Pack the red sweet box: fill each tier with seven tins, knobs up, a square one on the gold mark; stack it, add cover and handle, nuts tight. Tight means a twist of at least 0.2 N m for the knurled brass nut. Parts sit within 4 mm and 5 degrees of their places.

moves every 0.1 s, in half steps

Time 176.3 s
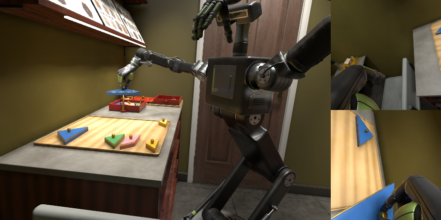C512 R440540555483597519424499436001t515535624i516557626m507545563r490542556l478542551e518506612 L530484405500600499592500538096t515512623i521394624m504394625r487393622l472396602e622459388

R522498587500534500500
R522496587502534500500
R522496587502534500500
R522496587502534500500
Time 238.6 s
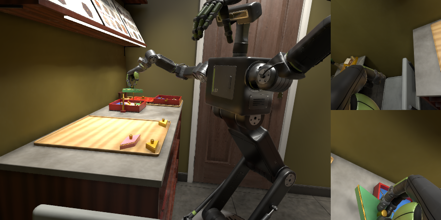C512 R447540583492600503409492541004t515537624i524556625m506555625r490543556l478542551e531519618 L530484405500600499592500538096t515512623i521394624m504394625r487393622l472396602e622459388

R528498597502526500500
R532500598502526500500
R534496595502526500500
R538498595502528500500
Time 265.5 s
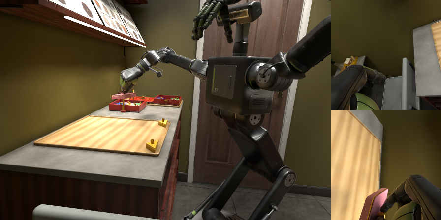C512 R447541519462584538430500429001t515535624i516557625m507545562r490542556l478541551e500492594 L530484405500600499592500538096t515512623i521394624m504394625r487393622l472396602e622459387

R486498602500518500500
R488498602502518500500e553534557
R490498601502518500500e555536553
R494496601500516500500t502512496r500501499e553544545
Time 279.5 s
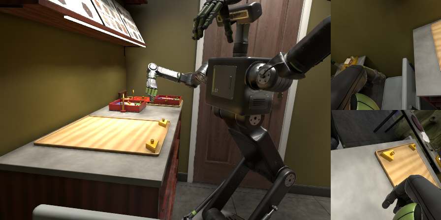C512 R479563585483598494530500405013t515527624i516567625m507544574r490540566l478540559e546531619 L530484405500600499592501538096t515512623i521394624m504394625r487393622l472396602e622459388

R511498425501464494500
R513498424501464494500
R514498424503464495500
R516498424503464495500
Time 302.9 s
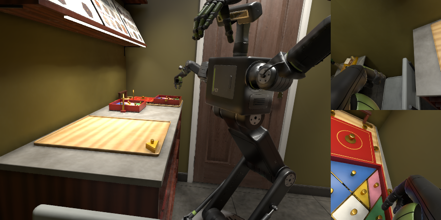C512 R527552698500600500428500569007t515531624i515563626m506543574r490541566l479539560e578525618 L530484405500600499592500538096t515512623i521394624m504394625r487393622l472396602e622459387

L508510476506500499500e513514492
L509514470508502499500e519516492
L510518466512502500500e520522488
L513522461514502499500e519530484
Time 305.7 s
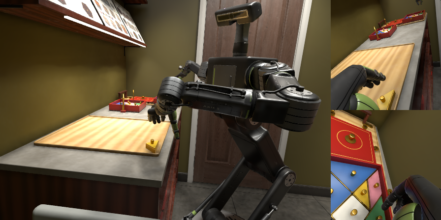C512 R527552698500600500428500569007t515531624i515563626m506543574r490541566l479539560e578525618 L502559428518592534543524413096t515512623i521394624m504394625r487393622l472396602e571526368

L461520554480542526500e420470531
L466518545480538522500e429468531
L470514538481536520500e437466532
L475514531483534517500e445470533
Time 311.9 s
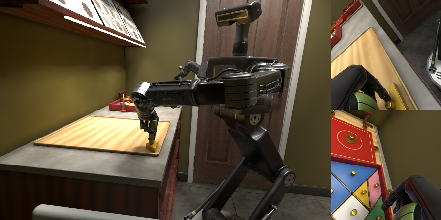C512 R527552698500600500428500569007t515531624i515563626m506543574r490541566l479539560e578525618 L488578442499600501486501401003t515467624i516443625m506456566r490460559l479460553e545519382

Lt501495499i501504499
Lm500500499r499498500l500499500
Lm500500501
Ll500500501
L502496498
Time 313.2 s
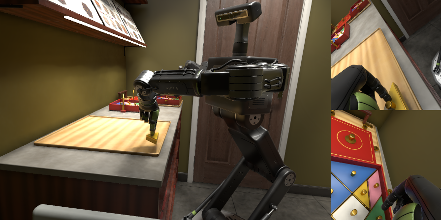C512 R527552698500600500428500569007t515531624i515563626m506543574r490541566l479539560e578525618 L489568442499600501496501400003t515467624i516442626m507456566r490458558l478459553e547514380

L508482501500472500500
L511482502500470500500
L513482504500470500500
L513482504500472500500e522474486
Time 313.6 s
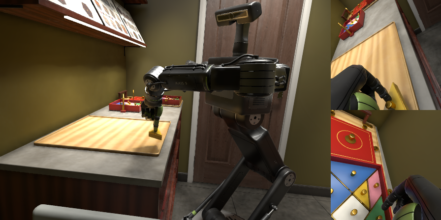C512 R527552698500600500428500569007t515531624i515563626m506543574r490541566l479539560e578525618 L491564443499600500518500402003t515467624i516442626m507456566r490458558l478459553e552510376

L515482503500472500500
L515484503502470500500
L517484505502472500500
L517484505500472500500
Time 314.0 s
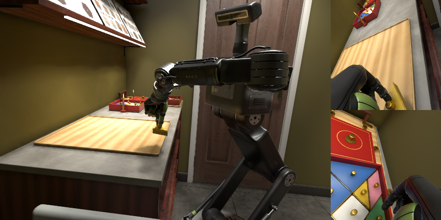C512 R527552698500600500428500569007t515531624i515563626m506543574r490541566l479539560e578525618 L494561445499600500539501408003t515467624i516442626m507456566r490458558l478459553e557505373

L517486503500472500500
L519486505500472500500
L520488507500470500500e517468495
L520488507500470500500e516466497
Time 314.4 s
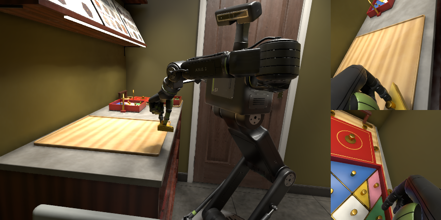C512 R527552698500600500428500569007t515531624i515563626m506543574r490541566l479539560e578525618 L498559446498600500555501417003t515467624i516442626m507456566r490458558l478459553e562500371

L520488507502472500500t501494498m500500501r500500501l501500501e516470499
L521490504502472500500e514476499
L521492504500472500500t501493498i501506498m500500499r501500500l501500500
L519494505500476500500r500500499
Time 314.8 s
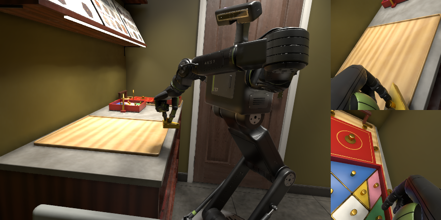C512 R527552698500600500428500569007t515531624i515563626m506543574r490541566l479539560e578524618 L502557448498600500573501432003t516467624i516442626m507456566r490458559l479459554e565494371

L517498505500480498500t501493498i501508497r500499498l500499499
L511496504500484498500t501492498m500500498l500499498
L509496502500488500500i501508497r500499498
Lm500499498
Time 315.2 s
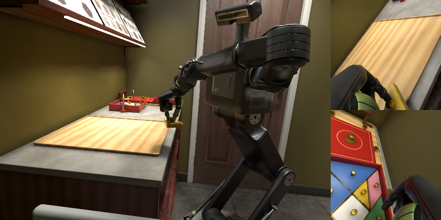C512 R527552698500600500428500569007t515531624i515563626m506543574r490541566l479539560e578525618 L505556449498600499580501440003t516467624i516443625m507456564r490457557l479458552e566493371

L502498498500498500500t501491497i501508497l500500499
hold
hold
hold
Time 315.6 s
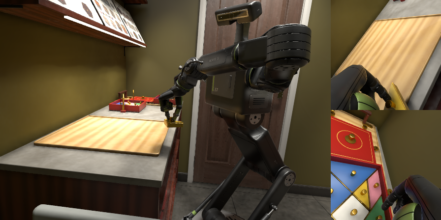C512 R527552698500600500428500569007t515531624i515563626m506543574r490541566l479539560e578525618 L505556449499600499580501440003t516466624i516443625m507455563r490457557l478458551e566492371

R497498496
R492498491 B499499498
R485496486500498500500 B499497495
R479498484500496500500 B499496492
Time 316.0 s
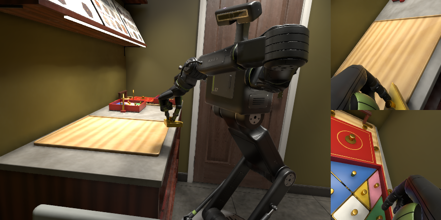C512 R527552697500600500428500569007t515531624i515563626m506543574r490541566l479539560e579525619 L505556451499600499580501440003t516466624i516443625m507455563r490457557l478458551e565492371

R472500481500496500500 B498495490
R467498476500496500500 B497494489
R462496470500494500500 B497493487
R457496465500494500500 B497492484
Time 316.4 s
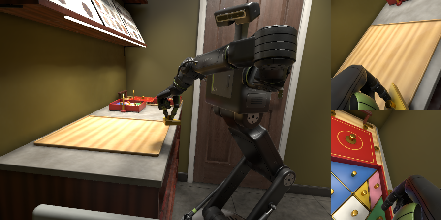C512 R526552697500600500428500569007t515531624i515563626m506543574r490541566l479539560e583527621 L503556457499600499577501437003t516466624i516443625m507455563r490457557l478458551e561492375

R452496462500492502500 B496491482
R448498459500492502500 B495490481
R443498458500492500500 B495489480
R441498456500492500500 B495489479
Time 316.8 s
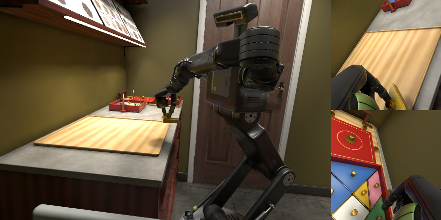C512 R527552698500600501428499569007t515531624i515563626m506543574r490541566l479539560e589528626 L501556467499600499574501432003t516466624i516443625m507455563r490457557l478458551e555492381

R436498453500490500500 B495488478
R434496449500490500500e483510505 B495488477
R434496449498490500500 B495488476
R434498449498490500500 B494488476
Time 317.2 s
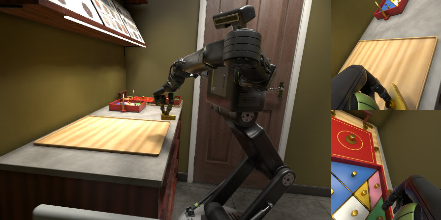C512 R526552697500600500428500569007t515531624i515563626m506543574r490541566l479539560e596530632 L499556478499600500569501427003t516466624i516443625m507455563r490457557l478458551e547493389

R436496449500490500500 B494487476
R436496451500490500500 B495488477
R436498453500492500500 Lt500492498r500500499 B495488477
R436498453500492502500e477502508 B495488477
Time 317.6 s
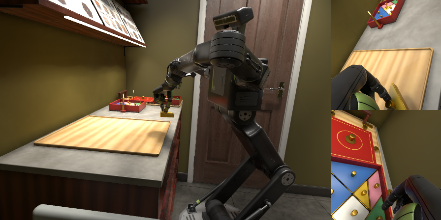C512 R526552698500600500428500569007t515531624i515563626m506543574r490541566l479539560e602529639 L499556489499600500564501423003t516466624i516443625m507455563r490457556l478458551e540493398

R441498454500490502500e477502508 B495489478
R445498457500492500500e477498510 B495490480
R448496459500492500500 B495490481
R455496464500492500500 B496491483
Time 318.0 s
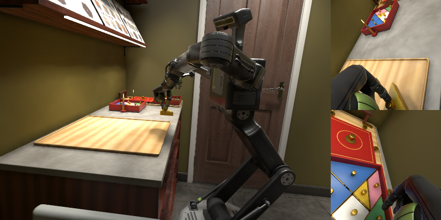C512 R527552698500600501428499569007t515531624i515563626m506543574r490541566l479539560e607529645 L499556500499600500559501419003t515467624i516443625m507455563r490457556l478458551e535493406

R457496467500494500500 B497492484
R462498470500496500500 B497493486
R467498476500496500500 B497494488
R476498480500496500500 B498495491
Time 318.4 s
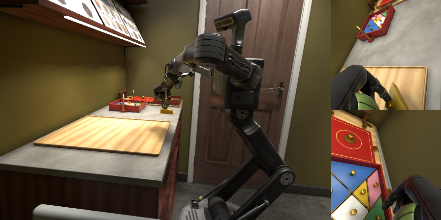C512 R527552698500600501428500570007t515531624i515563626m506543574r490541566l479539560e610527649 L499556507499600500555501417003t515467624i516443625m507455563r490457556l478458551e531493412

R483496483500496500500 B499496493
R488496488 B499497495
R493498493
R493498493
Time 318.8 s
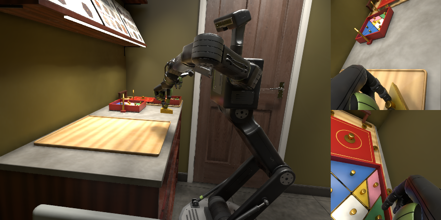C512 R527552698500600500428500569007t515531624i515563626m506543574r490541566l479539560e611527651 L499556509499600500554501416003t515467624i516443625m507455563r490457556l478458551e529493414

R490496490500498500500 B500499498
R487496486 B500497495
R483498485500496500500 B500496492
R478500480e489504504 B500494491
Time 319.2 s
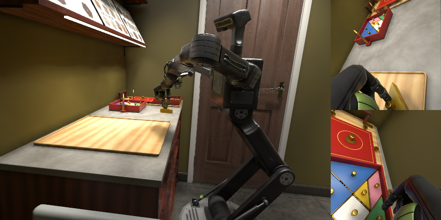C512 R527552697500600500428500569007t515531624i515563626m506543574r490541566l479539560e612526652 L499556512499600500553501415003t515467624i516443625m507455563r490457556l478458551e528493416

R473498473500496502500 B500493489
R468498469500494502500 B500492486
R463496464500492500500 B500491484
R458496459500492500500 B500490482
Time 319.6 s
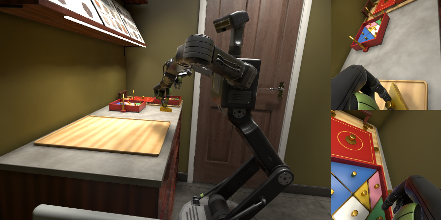C512 R526552697500600501427499569007t515531624i515563626m506543574r490541566l479539560e614525656 L498556520499600500549501413003t515467624i516443625m507455563r490457556l478458551e524493422

R455498455500492500500 B500489481
R453498454500492500500 B500488479
R451498452500492500500 B500487478
R448498451498490500500 B499487478
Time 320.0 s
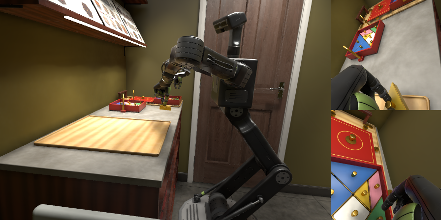C512 R526552697500600501428499569007t515531624i515563626m506543574r490541566l479539560e617523662 L498556529499600500544501410003t515467624i516443625m507455563r490457556l478458551e517493432

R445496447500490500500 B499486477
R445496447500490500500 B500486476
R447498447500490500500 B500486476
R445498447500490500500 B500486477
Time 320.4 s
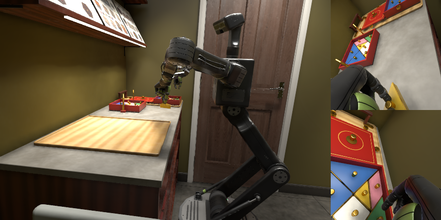C512 R526552697500600500427500569007t515531624i515563626m506543574r490541566l479539560e619519670 L499556544499600500537501407003t515467624i516443625m507455563r490457556l478458551e511493443

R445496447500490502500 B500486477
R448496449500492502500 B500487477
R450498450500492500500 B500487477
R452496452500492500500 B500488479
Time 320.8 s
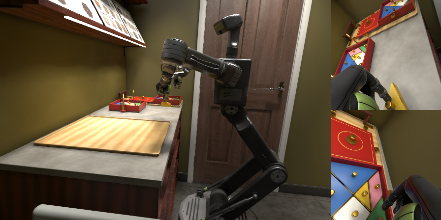C512 R526552697500600501428500569007t515531624i515563626m506543574r490541566l479539560e620515677 L501556556499600500531501405003t515467624i516443625m507455563r490457556l478458551e506493455

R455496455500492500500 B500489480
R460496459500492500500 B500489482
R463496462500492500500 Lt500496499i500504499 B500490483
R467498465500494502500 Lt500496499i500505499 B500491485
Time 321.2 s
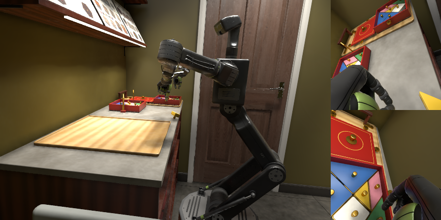C512 R526552697500600501427500569007t515531624i515563626m506543574r490541566l479539560e621513682 L502556564499600500526501403000t516461623i517449623m507455563r490457556l478458551e502493465

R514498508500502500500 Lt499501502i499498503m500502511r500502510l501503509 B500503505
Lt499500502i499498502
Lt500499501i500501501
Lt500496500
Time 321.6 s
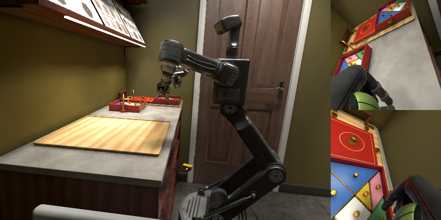C512 R525551696500600501427500569007t515531624i515563626m506543574r490541566l479539560e621513681 L502556561499600501527501404000t515461624i516447626m507457574r490459566l479462559e503493462

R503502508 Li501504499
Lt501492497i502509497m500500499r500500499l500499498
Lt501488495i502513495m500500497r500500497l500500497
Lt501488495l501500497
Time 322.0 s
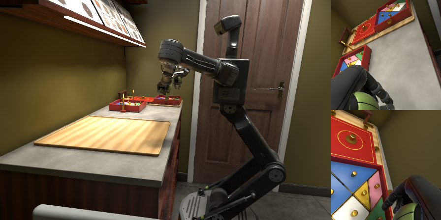C512 R526553698500600500427500569007t515531624i515563626m506543574r490541566l479539560e621513681 L502556563499600500527500404000t515459624i517449625m507457572r490459564l479461557e503493463

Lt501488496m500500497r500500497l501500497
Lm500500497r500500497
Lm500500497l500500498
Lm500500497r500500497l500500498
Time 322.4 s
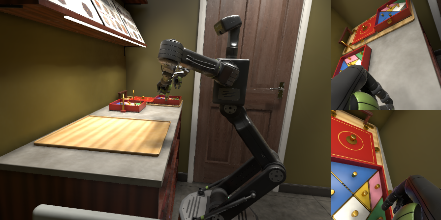C512 R526552697500600501427500569007t515531624i515563626m506543574r490541566l479539560e621513681 L502556563499600500527501404000t514459624i517450625m507457568r490459561l479461555e503493463

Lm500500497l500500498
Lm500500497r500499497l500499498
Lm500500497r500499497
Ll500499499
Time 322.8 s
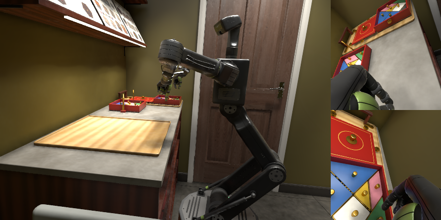C512 R526552697500600501427500569007t515531624i515563626m506543574r490541566l479539560e621513681 L502556563499600500527501404000t514459624i517450625m507457565r490459557l479460552e503493463

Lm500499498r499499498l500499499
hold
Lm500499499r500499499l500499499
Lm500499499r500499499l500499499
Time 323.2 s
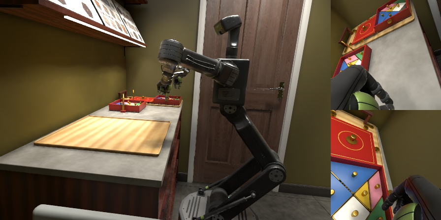C512 R526552697500600501427500569007t515531624i515563626m506543574r490541566l479539560e621513681 L502556563499600500527501404000t514459624i517450625m507455563r490458556l478459551e503493463

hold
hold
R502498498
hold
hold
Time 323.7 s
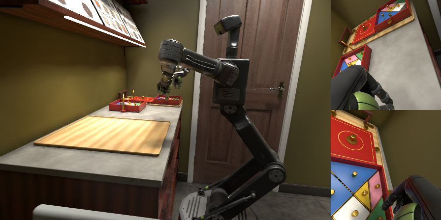C512 R526552697500600501427500569007t515531624i515563626m506543574r490541566l479539560e621513681 L502556563499600500527501404000t514459624i517450625m507455562r490457556l478458551e503493463

B498503499
B495508497
B492513495
B489518494
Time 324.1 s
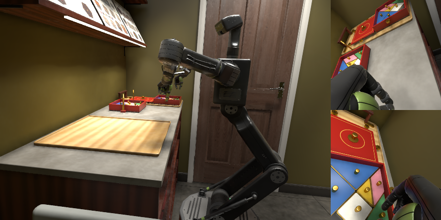C512 R529553694500600500428500569007t515531624i515563626m506543574r490541566l479539560e623513678 L503556559499600500526500403000t514459624i517450625m507455562r490457556l478458551e503493460

B486524492
B483529490
B480533488
B477537487
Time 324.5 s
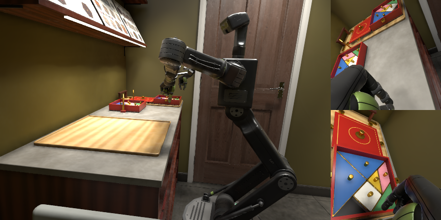C512 R537552681500600501430500572007t515531624i515563626m506543574r490541566l479539560e630513663 L507556547499600500523501403000t514459624i517450625m507455562r490457556l478458551e504493449

B475542486
B473546484
B471549483
B469552482
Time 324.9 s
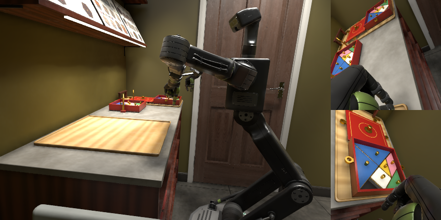C512 R549552661500600500434500575007t515531624i515563626m506543574r490541566l479539560e641513640 L513556529499600500518501402000t514459624i517450625m507455562r490457556l478458551e505493432

B467556481
B466558480
B465560479
B464562479
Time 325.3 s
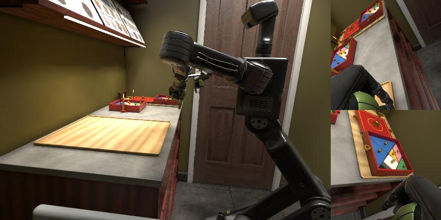C512 R563552635500600500439500579007t515531624i515563626m506543574r490541566l479539560e653513609 L519556506499600500512501401000t514459624i517450625m507455562r490457556l478458551e505493410

B463564478
B462564478
B462564478
B462564478
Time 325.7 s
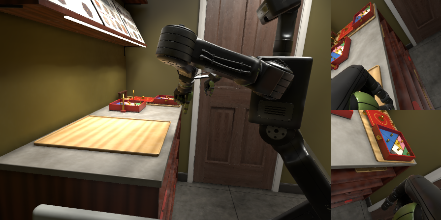C512 R577552605500600500444500583007t515531624i515563626m506543574r490541566l479539560e665513574 L524556479499600501506501400000t514459624i517450625m507455562r490457556l478458551e504493385

B463563478
B464562478
B465561479
B466559480
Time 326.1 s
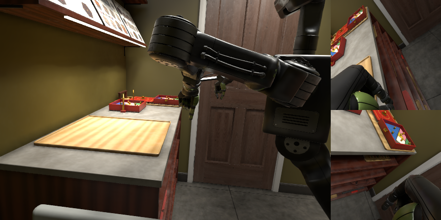C512 R588552577500600500449500586007t515531624i515563626m506543574r490541566l479539560e673513539 L527556454499600501499501400000t514459624i517450625m507455562r490457556l478458551e500493361

B467556481
B468554481
B470551482
B472547484
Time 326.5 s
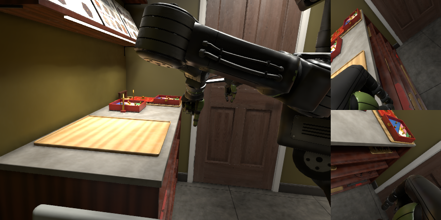C512 R596552551501600501454500589007t515531624i515563626m506543574r490541566l479539560e679513508 L528556432499600501494501400000t514459624i517450625m507455562r490457556l478458551e497493340

B474543485
B476539486
B479535488
B482530490
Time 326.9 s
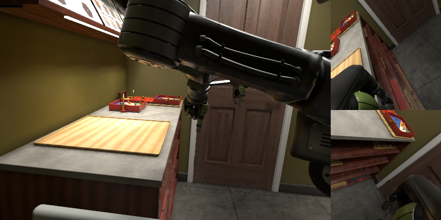C512 R600552534501600501457500590007t515531624i515563626m506543574r490541566l479539560e683513485 L529556418499600501490501401000t514459624i517450625m507455562r490457556l478458551e493493325

B485526491
B488521493
B491515495
B494510497
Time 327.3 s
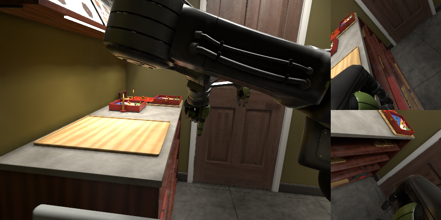C512 R602552523501600501459500591007t515531624i515563626m506543574r490541566l479539560e684513473 L528556408499600501488501401000t514459624i517450625m507455562r490457556l478458551e491493317

B497505498
hold
hold
hold
